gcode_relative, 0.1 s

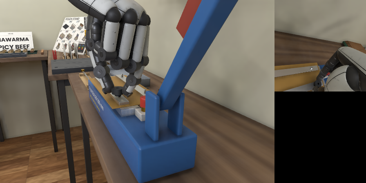R 516 -164 103, -2 0 -100, 73 -68 -1, 4, tips 22 48 176, 22 86 179, 9 62 91, -14 58 81, -30 58 73. Base. Camera 411 -507 205, 37 88 -31, 92 -39 0

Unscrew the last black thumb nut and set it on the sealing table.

G91 G1 X0.5 Y-0.8 Z0.1 A0.0 B-0.1 C6.2 S0.0
